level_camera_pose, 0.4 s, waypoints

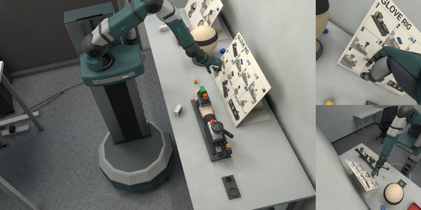R 150 1278 1236, 0 100 8, 100 0 4, 14, tips 15 26 125, 15 67 126, 6 43 74. Base. Camera 1383, -10 78 62, 99 13 0
R537819559500600508600500504014t500500500i500500500m500500500 B500500500

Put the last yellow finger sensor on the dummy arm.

R537819559500600509600500504014m500500499 B467500500
